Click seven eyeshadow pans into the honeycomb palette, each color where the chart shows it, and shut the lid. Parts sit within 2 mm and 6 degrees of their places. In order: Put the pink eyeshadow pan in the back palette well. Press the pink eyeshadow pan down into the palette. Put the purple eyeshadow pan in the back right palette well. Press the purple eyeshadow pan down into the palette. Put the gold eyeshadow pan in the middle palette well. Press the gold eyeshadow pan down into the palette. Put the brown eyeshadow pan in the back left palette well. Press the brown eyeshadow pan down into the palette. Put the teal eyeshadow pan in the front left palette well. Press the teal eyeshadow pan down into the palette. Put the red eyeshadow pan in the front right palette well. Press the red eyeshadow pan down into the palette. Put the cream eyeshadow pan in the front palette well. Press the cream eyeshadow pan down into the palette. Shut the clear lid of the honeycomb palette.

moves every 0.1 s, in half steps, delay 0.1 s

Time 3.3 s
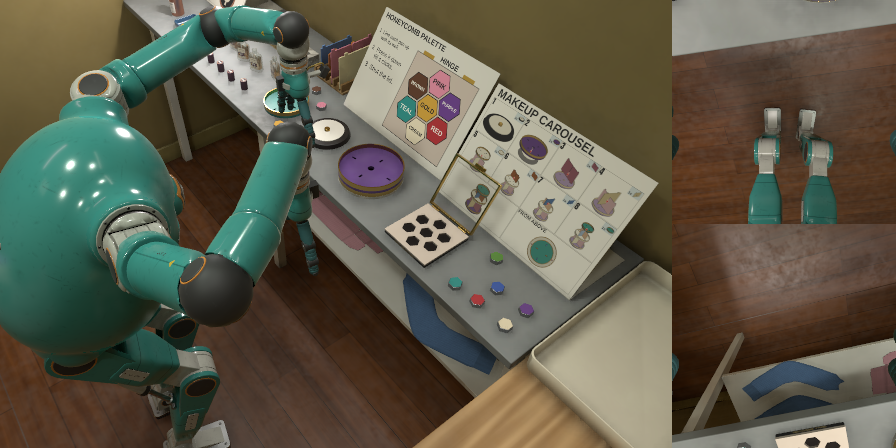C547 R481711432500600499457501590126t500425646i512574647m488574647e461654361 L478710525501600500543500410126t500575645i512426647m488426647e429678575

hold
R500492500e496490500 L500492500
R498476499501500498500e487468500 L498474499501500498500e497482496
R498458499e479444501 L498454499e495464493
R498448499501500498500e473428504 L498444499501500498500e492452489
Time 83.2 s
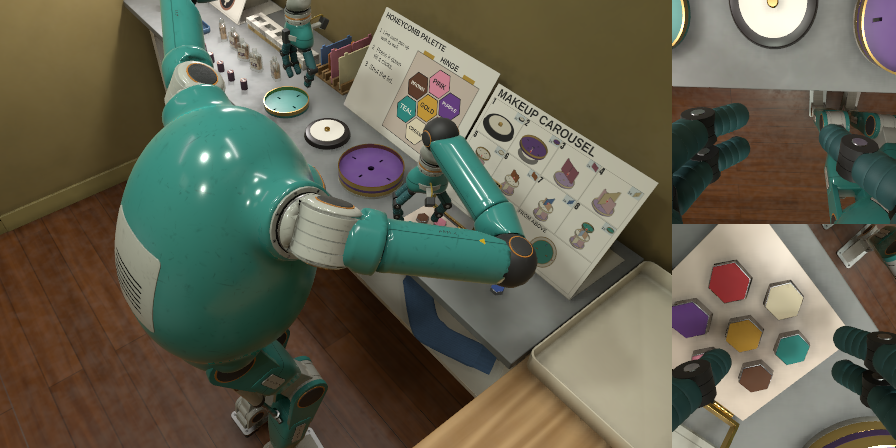C547 R549739483492600501401492491068t500456646i512541647m488541647e575695412 L479702561499600501557501418042t500530645i512471646m488471646e409658582

R577428550502458492500e510424541
R577428550502458492500e506430542
R577430550502460494500e499436544
R575436547502460494500e494436544
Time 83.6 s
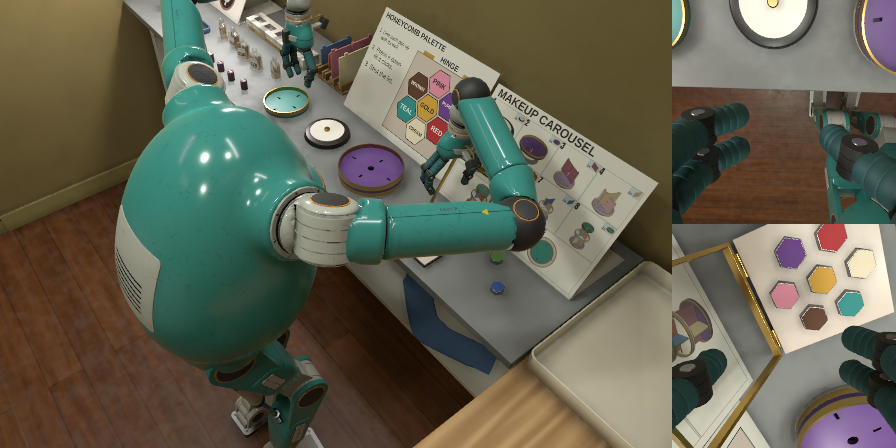C547 R565724494495600500408496461070t500456646i512543646m488542646e576680421 L479702561499600501557501418042t500530645i512471646m488471646e410658582

R568462543502464492500e494454540
R554496534500470494500
R532520519501484496500
R511526506
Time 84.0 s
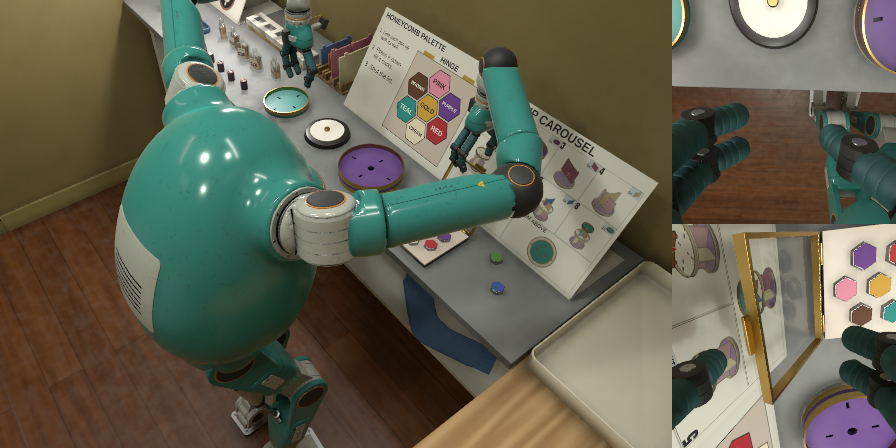C547 R579718502499600499420498440070t500456646i512543646m488542646e575675429 L479702561499600501557501418042t500530645i512471646m488471646e410658582

R501522498501500498500
hold
hold
R496514499
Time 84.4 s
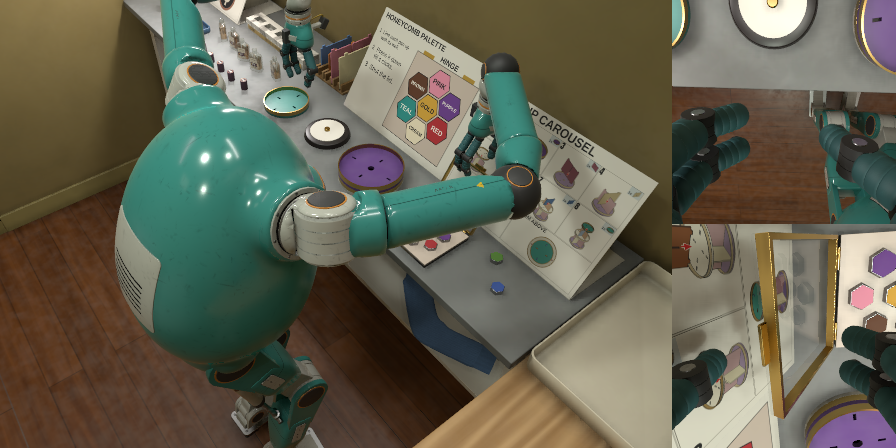C547 R579721503500600499420499440070t500456646i512543646m488542646e575676428 L479702561499600501557501418042t500530645i512471646m488471646e409658582

R492530493
R487548489
R481554486
R473530479500498500500
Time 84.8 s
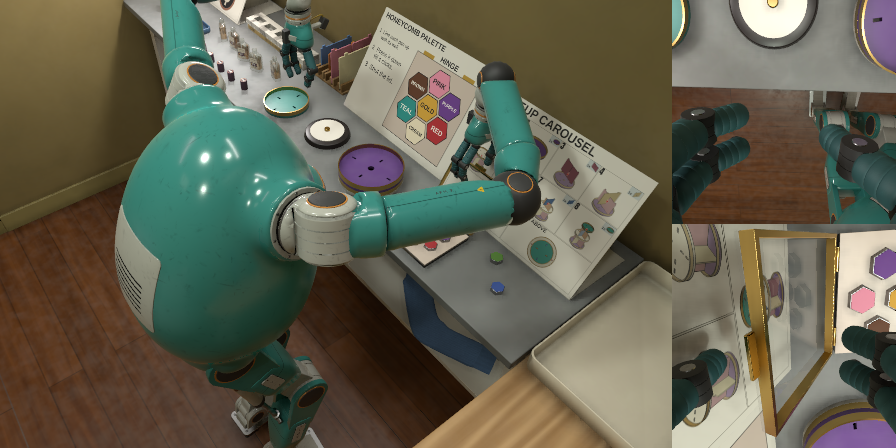C547 R577727501500600500420499440070t500456646i512543646m488542646e575679426 L479702561499600501557501418042t500530645i512471646m488471646e409658582

R464494474
R459474470
R454474466
R447476462
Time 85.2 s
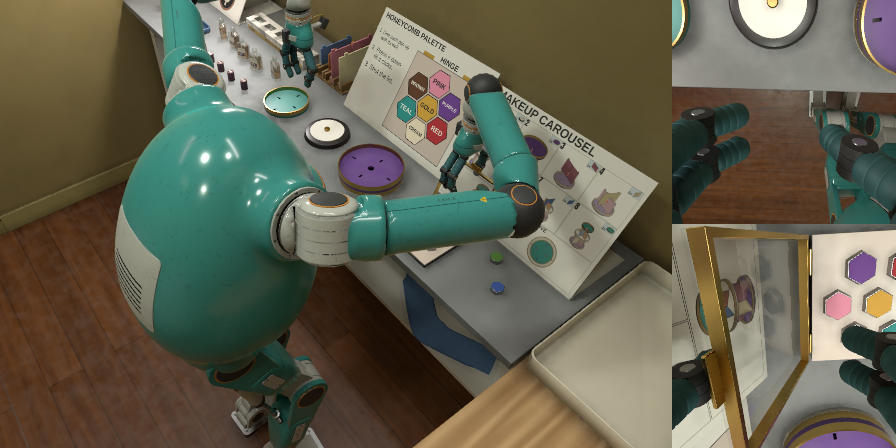C547 R569728495500600500421500439070t500456645i512543646m488542646e577680419 L479702561499600501557501418042t500530645i512471646m488471646e409658582

R440480458
R437490453e502490467
R435500452e501494469
R437510453e500502473
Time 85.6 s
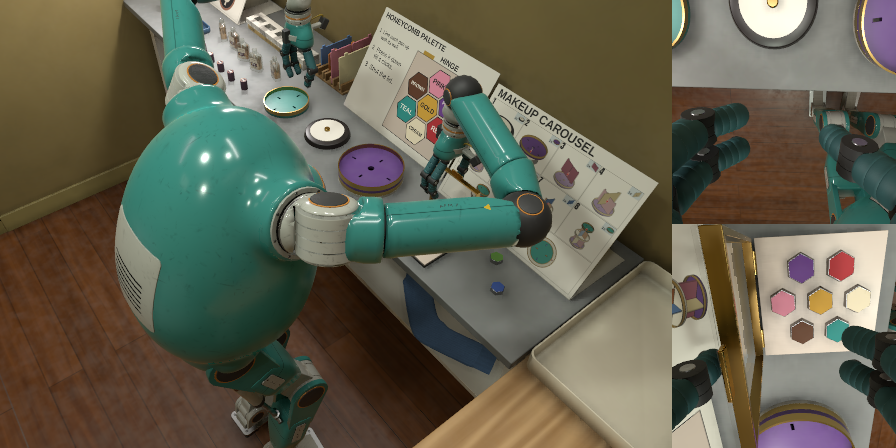C547 R556725485501600500421501439070t500456645i512543646m488542646e577678412 L479702561499600501557501418042t500530645i512471646m488471646e409658581

R439522455e502512475
R442532458e500516479
R446542460
R449550461
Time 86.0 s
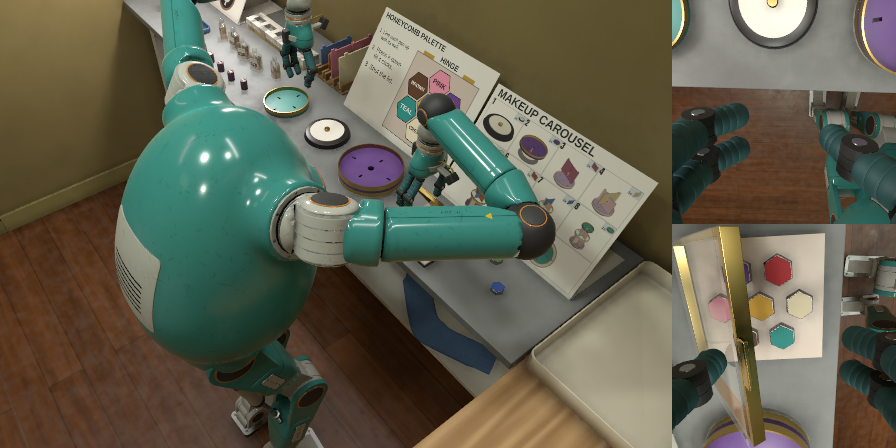C547 R545729477500600500421501439070t500456645i512543646m488542646e577681409 L479702561499600501557501418042t500530645i512471646m488471646e409658582

R456556467
R466558475
R473558481
R481550486
